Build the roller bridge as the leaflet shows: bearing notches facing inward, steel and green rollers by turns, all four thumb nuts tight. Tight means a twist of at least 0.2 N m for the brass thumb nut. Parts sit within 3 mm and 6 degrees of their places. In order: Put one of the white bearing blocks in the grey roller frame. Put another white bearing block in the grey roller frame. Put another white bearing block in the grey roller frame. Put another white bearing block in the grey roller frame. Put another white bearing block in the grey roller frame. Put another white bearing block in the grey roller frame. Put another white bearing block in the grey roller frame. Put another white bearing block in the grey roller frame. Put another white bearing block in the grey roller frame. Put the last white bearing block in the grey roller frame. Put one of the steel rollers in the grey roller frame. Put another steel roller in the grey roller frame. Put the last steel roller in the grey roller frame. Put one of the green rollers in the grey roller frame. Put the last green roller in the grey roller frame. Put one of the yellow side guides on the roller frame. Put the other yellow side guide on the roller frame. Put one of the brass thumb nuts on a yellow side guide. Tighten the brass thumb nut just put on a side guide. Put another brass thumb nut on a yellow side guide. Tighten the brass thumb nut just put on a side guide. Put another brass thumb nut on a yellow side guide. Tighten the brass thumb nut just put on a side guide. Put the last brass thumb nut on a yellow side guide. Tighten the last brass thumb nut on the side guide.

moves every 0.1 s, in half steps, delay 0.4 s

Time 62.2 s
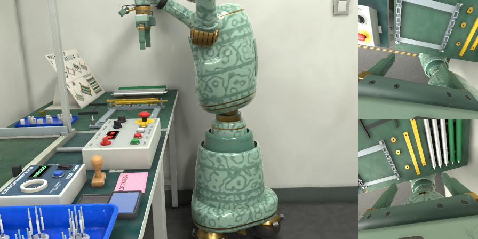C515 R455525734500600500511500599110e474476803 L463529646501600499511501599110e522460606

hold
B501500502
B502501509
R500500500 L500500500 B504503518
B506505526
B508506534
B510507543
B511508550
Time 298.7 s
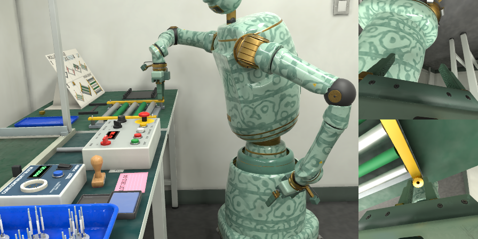C515 R475590688500600500526500597025e491522757 L586673585471577557412501453110e619562539

R499478502500498500500
R492462505500494500500
R478466512500482500505
R458480521500466500500
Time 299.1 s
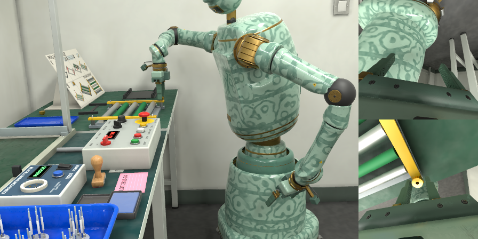C515 R475590688500600500526500597033e491522757 L586673585471577557412501453110e619562539

R433492533500450500500
R414498545502436501497
R405500548502428501500
R403500547500426500500
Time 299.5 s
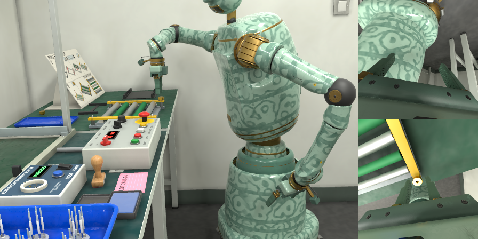C515 R472584690500600500519500598035e493519758 L587673585470577557412501453110e619562539

R409502546499428502500
R419504545501436503500
R438516534502452504500
R459530519501468503500
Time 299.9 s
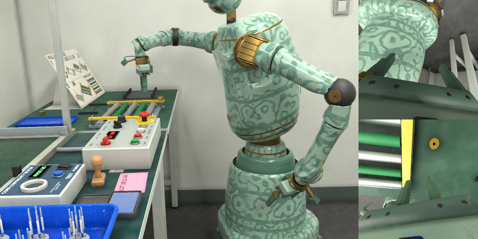C515 R451583700501600500467501594035e493524759 L586673585471577557412501453110e619562539

R479532510501484503500
R494528506
R500514500
R501504498500500500500
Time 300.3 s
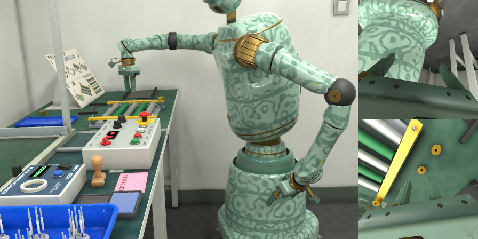C515 R435586708501600499431501572035e489529756 L587673585471577557412501453110e619562539

R500500500
hold
R500500500
R500510500
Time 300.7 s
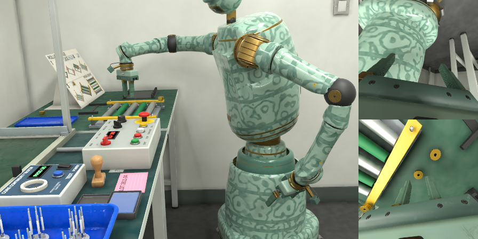C515 R433590709500600500428500569035e489532755 L586673585471577557412501453110e619562539

R498522499
R498526499
R500524500
R500524500
R500524500
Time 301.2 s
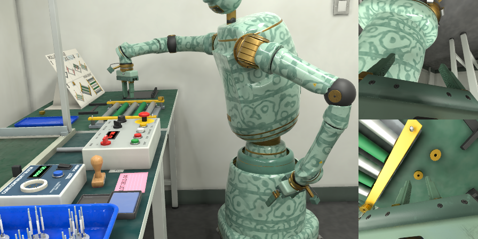C515 R433592709500600500427500569035e489532755 L587673585471577557412501453110e619562539

R500520500
R502512501
R502504501
hold
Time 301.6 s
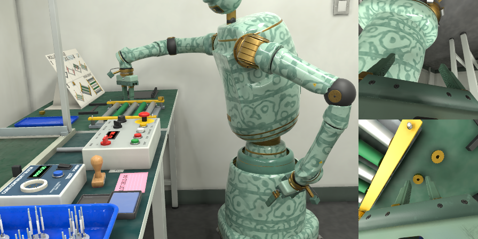C515 R433597709500600500427500569035e488535754 L586673585471577557412501453110e619562539

R500498500500500500481
hold
hold
hold
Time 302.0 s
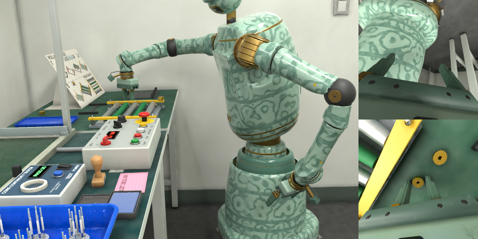C515 R433601709500600500427500569035e488537754 L586673585471577557412501453110e619562539

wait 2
R502488501
R502474501
R501452498
R501434498500498500500
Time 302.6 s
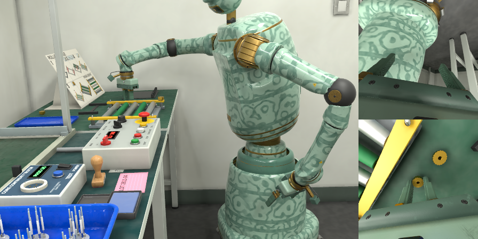C515 R433601709500600500427500569025e488537754 L586673585471577557412501453110e619562539

R498432499500490500500
R495440497500478500500
R491460492501454498500
R487480487502428501500
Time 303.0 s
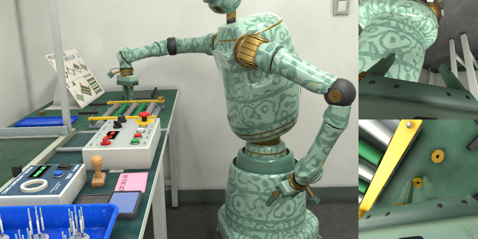C515 R433595709500600500427500569025e489534755 L586673585471577557412501453110e619562539

R484494485500408500500
R479496484500396500500
R479498484502394501500
R480500483502392501500
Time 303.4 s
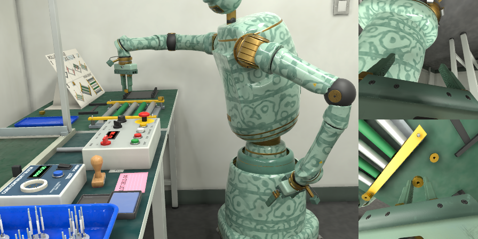C515 R432582708500600500415500553025e488529754 L587673585471577557412501453110e619562539

R480500483500392500500
R479498484499392502500
R480498483499392502500
R481498481500392500500
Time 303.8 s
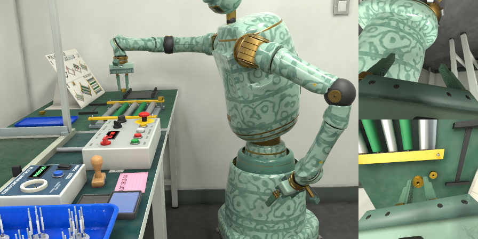C515 R427581704500600500402500480025e484533749 L586673585471577557412501453110e619562539

R480500483500390500500
R480500483499390502500
R480498483499392502500
R480498483501396503500
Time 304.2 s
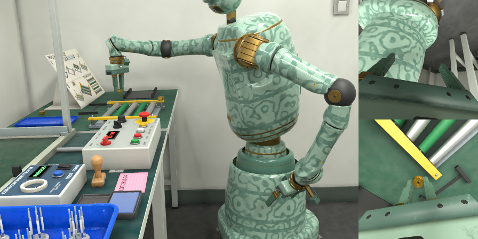C515 R422581700500600500449500414025e480538743 L586673585471577557412501453110e619562539

R483500486502410501500
R486502489500428500500
R493510493500454500500
R497518498502480501500
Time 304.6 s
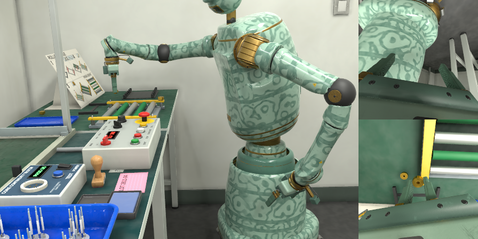C515 R418581695501600500530500405025e477543735 L586673585471577557412501453110e619562539

R498514499499494502500
hold
hold
hold
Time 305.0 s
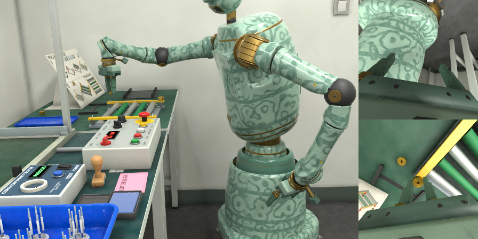C515 R415583693500600500575500434025e475546729 L586673585471577557412501453110e619562539

R498502499
R494506494
R493510493
R494512491
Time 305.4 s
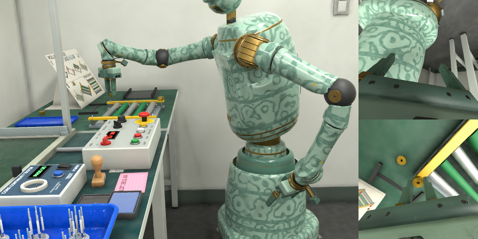C515 R415585692500600500577500436025e476548729 L586673585471577557412501453110e619562539

R496514495
R498512499
R500508500
R500506500500502500500
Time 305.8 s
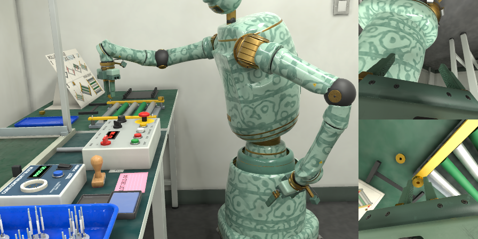C515 R414587691500600500577500436025e475548727 L586673585471577557412501453110e619562539

R500502500500520500500
R502500501500544500500
R502500501500572500500
R502500501500596500500
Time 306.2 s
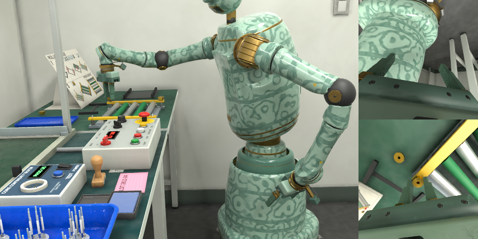C515 R413589691500600500577500436025e475550726 L586673585471577557412501453110e619562539

R502500501500606500500
R502500501500608500500
R501500498500608500500
R501500498500608500500
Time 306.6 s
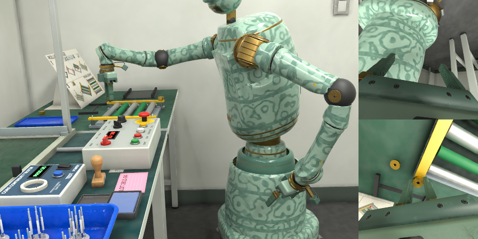C515 R413589691500600500544500410025e475549727 L586673585471577557412501453110e619562539

R501500498500608500500
R501500498498608499500
R502500497498608499500
R500500496500608500500e498478503
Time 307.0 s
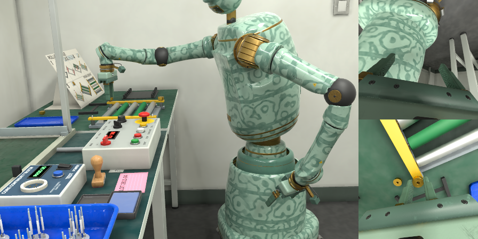C515 R412589692499600500463500407025e475546728 L586673585471577557412501453110e619562539

R500500496500608500500
R499500494499608502500
R499500494497608501500
R498500496497608501500
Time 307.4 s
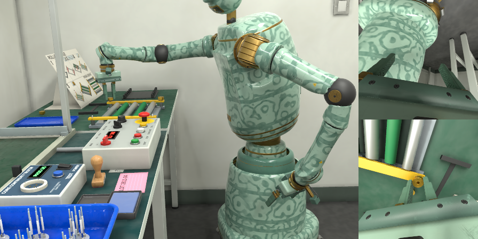C515 R413589693500600500406500465025e475542729 L587673585471577557412501453110e619562539

R496500495499608502500
R496500495499608502500
R495500497499608502500
R495500497499608502500
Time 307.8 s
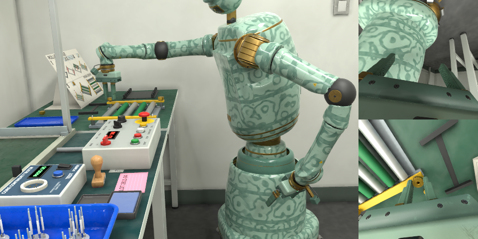C515 R413589693500600500411500545025e475538730 L587673585470577557412501453110e619562539

R495500497499608502500
R494500498499608502500
R494500498501608503500e501476498
R494500498501608503500
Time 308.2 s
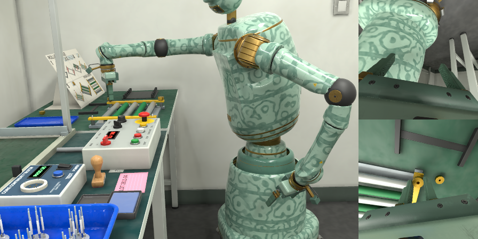C515 R414589693501600501473500596025e475535730 L587673585470577557412501453110e619562539

R494500498501608503500
R496500500501604503500
R494500501501582503500
R494500501501558503500
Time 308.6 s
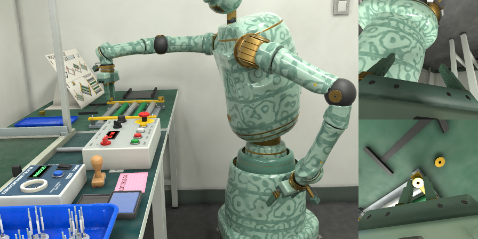C515 R415589692501600500553499585025e474531730 L587673585470577557412501453110e619562539

R496500502501530503500
hold
hold
R497502501501478503514
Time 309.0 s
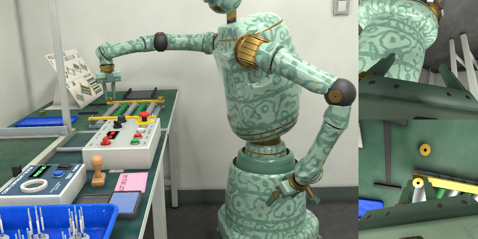C515 R414589691501600500595499531025e474528729 L587673585470577557412501453110e619562539

R497502501499452502508
R497502501500420500500
R500500500502396501500
R501498498500388500500
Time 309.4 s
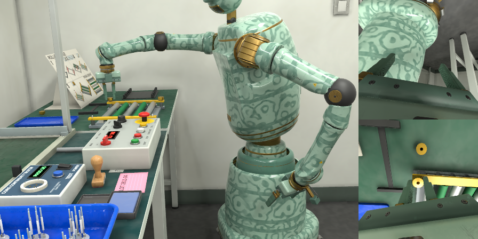C515 R414589691500600500597500525026e474527729 L587673585470577557412501453110e619562539

R500498500500386500500
R500500500500384500500e500512500
R500500500500384500500
R502500501500386500500
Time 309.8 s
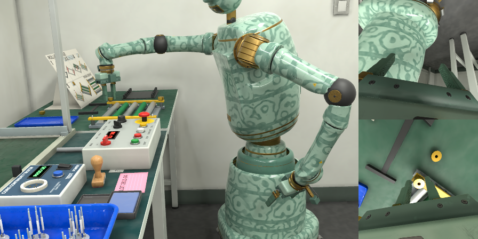C515 R414590692500600500561500579033e474530730 L586673585471577557412501453110e619562539

R502500501500386500500
R500498500500386500500
R500498500500386500500
R502500501500384500500
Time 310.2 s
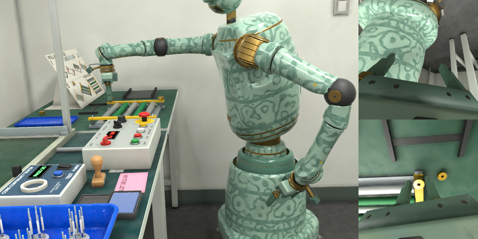C515 R414590692500600500489500599033e474534730 L586673585471577557412501453110e619562539

R500500500500386500500
R501500498502386501500
R501500498500386500500
R500498500500386500500
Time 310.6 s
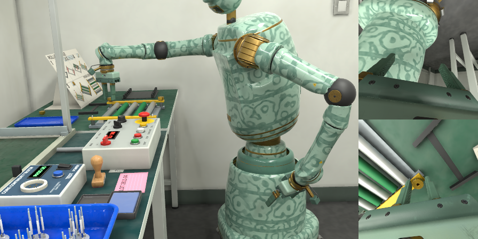C515 R413590693500600500411501545033e475538730 L587673585471577557412501453110e619562539

R502500501500386500500e502510501
R502500501499384502500
R499498502499386502500
R500498500500386500500
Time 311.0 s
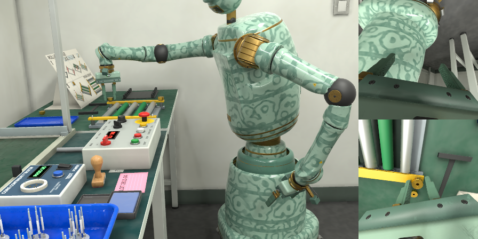C515 R412590692501600500408501460033e475542729 L587673585471577557412501453110e619562539

R500500500500386500500
R502500501500386500500
R502500501502386501500
R501500498500386500500
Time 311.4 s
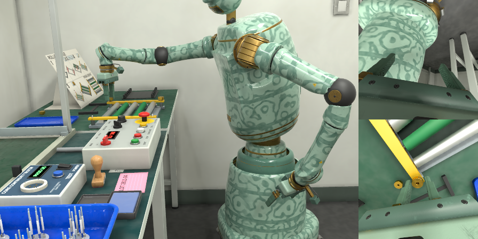C515 R412590691500600500473500404033e475545728 L586673585471577557412501453110e619562539

R501500498500390500500
R500500500500412500500
R502498501500444500485
R500498500500492500500
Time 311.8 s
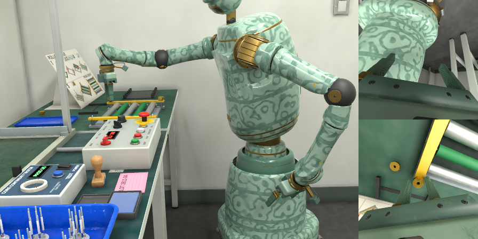C515 R413590691500600500557500418033e475548727 L587673585471577557412501453110e619562539

R500500500500536500500
R499500502500576500500
R501500503500604500500
R502500501502614501500
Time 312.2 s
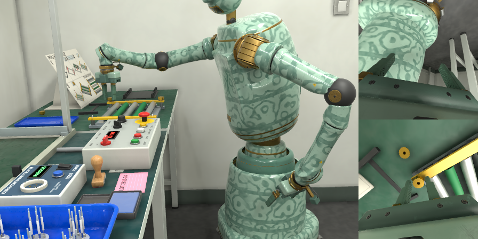C515 R414590691500600500592500460026e475551725 L586673585471577557412501453110e619562539

R500500500502614501500
R501500498500616500500
R501498498500616500500
R501498498500614500500
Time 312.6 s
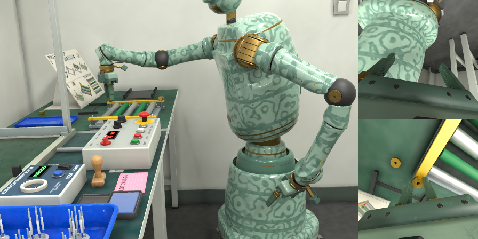C515 R413590691500600500551500414026e475549726 L586673585471577557412501453110e619562539

R501498498500614500500
R501498498500616500500
R499498497499616502500
R500498496499614502500
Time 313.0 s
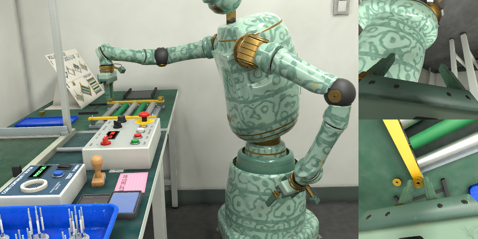C515 R412590692500600500466500406025e475546728 L586673585471577557412501453110e619562539

R500498496500614500500e499478502
R499498494500614500500
R498498496499614502500
R498498496499616502500
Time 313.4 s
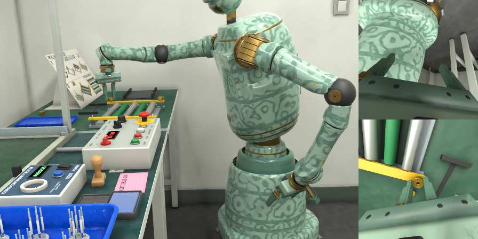C515 R413590693500600500406500467025e475543729 L587673585471577557412501453110e619562539

R496498495499614502500
R496498495499614502500
R495498497501616503500
R495498497501614503500
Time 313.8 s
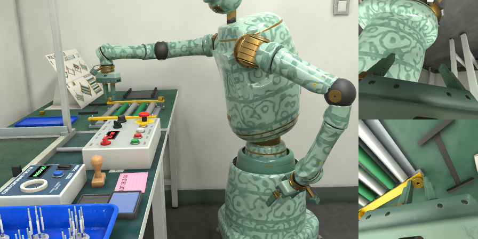C515 R413590693501600501414500551025e475538730 L587673585471577557412501453110e619562539

R494498498501614503500e500476500
R494498498501616503500
R494498498501616503500
R496498500501614503500
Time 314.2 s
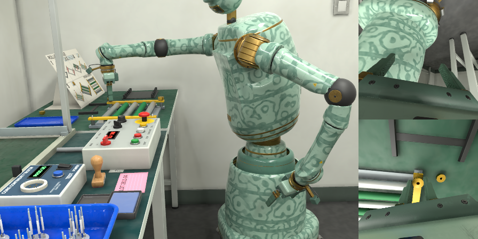C515 R414590693501600500485500599025e475535730 L587673585470577557412501453110e619562539

R496498500501610503500
R496498500501588503500
R496498500501560503500
R496498500501532503500
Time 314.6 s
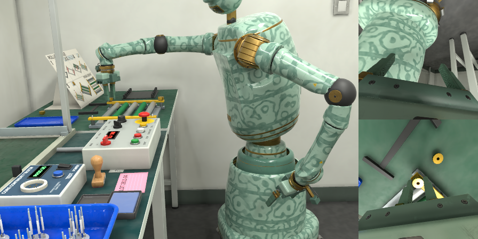C515 R415590692501600500567499574025e474531730 L587673585470577557412501453110e619562539

hold
R497498501
hold
R497498501499496502514
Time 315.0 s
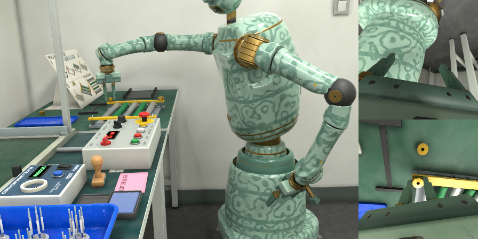C515 R414590691501600500597499525025e474528730 L587673585470577557412501453110e619562539

R497498501499476502507
R500498500502452501500
R500498500502422501500
R500498500500398500500e500510500
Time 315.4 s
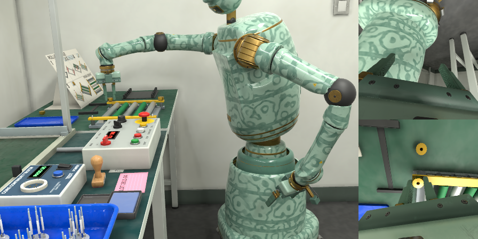C515 R414590691500600500597500523030e474528730 L587673585471577557412501453110e619562539

R500500500500388500500
R502500501500386500500
R502498501500384500500
R500500500500384500500
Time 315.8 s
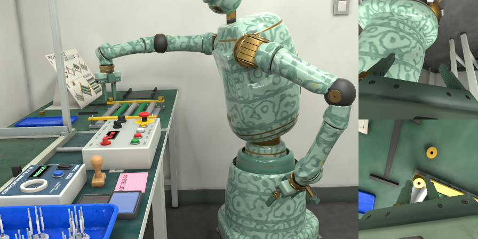C515 R414590691500600500577500564032e474529730 L586673585471577557412501453110e619562539

R500500500500384500500
R500498500500386500500
R502498501500386500500
R502500501502386501500
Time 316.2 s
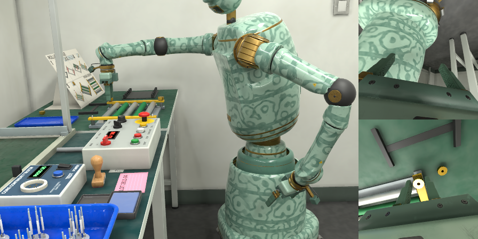C515 R414589692500600500500500600032e475533730 L586673585471577557412501453110e619562539

R500500500502386501500
R501500498500386500500e499510497
R501500498500386500500
R500498500500386500500
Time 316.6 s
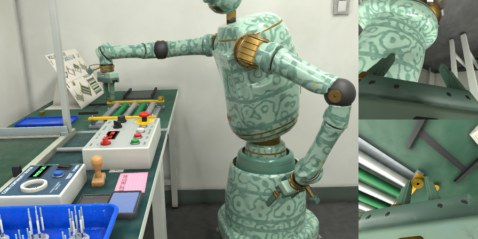C515 R413590693500600500423500563032e475537730 L586673585471577557412501453110e619562539

R500500500500384500500
R500500500500384500500
R502500501500386500500
R502498501502386501500
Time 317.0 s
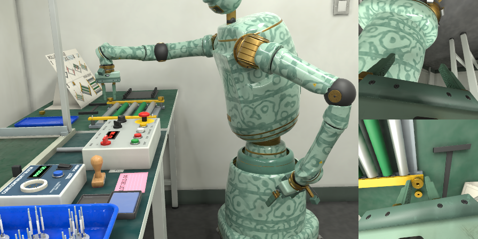C515 R412590692500600500402500481032e475540730 L586673585471577557412501453110e619562539

R501498498502386501500
R501498498500386500500
R500500500500386500500
R500500500500386500500
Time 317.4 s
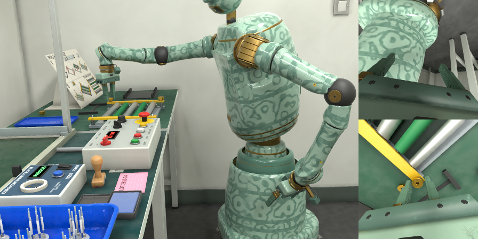C515 R412590692500600500453500412032e475544728 L586673585471577557412501453110e619562539

R502500501500386500500
R500498500500390500500
R500500500500412500500
R500500500500444500485
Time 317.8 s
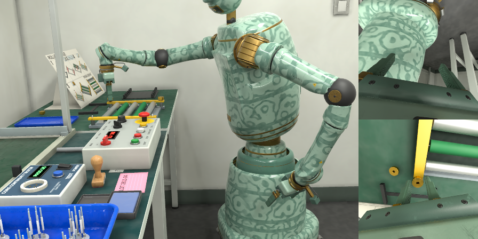C515 R413590691500600501538500407032e475548727 L586673585471577557412501453110e619562539

R500498500500490500500
R499498502500536500500
R499498502500578500500
R501498503500604500500
